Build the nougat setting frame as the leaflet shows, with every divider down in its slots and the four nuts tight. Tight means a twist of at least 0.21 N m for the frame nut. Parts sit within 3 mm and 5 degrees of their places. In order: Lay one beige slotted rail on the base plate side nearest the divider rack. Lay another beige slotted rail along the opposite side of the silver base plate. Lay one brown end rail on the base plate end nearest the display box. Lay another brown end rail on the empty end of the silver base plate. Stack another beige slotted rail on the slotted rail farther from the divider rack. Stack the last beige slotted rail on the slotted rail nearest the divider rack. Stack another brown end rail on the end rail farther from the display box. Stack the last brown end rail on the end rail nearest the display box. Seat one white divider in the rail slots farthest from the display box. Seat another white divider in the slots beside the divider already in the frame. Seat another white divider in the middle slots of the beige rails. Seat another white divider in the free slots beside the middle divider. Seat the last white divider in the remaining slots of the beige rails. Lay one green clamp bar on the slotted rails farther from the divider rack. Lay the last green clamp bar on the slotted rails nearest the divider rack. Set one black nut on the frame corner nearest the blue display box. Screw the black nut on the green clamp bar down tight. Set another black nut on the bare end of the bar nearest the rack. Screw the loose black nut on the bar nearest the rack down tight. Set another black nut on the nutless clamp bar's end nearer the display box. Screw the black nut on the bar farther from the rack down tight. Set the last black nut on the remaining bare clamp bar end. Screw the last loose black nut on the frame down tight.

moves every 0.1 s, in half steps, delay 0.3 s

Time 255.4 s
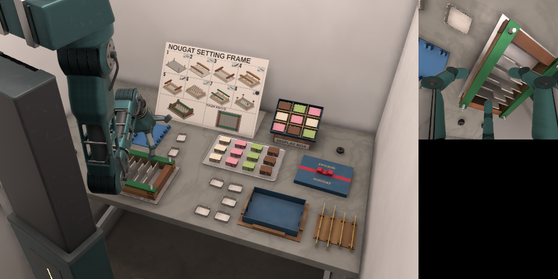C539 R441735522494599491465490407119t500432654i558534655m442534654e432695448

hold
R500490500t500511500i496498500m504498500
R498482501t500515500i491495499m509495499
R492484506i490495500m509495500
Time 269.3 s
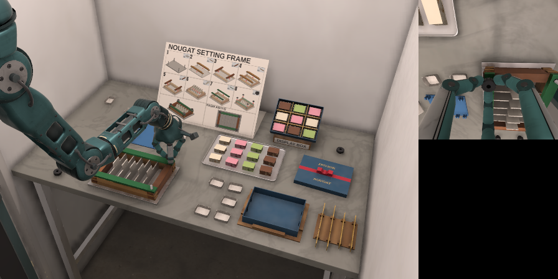C539 R466737516498600507422503437023t500481652i518510652m483510652e418678446

Ri494494497m506495497
R500504500498504501500i494494497m506495497
R500504500498518501500i494494497m506495497
R500504500500530500500i494494497m506495497
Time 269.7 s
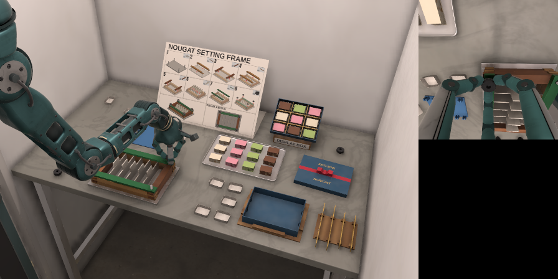C539 R466738516498600507422503437023t500481652i518510651m483510652e418678446

R500504500500536500500i494494497m506495497
R500504500500538500500i494493497m506495497
R499504502500538500500i494493497m506495497
R498504501498534499500i494493497m506495497
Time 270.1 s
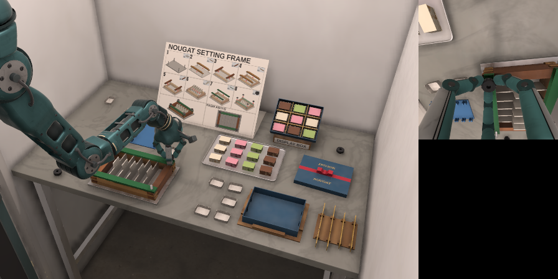C539 R466738516499600507412502452023t500481652i518510651m483510652e418677447

R499504502498522499500i494493497m506495497
Ri494493497m505495497
Ri494493497m505495497
Ri494493497m505495497
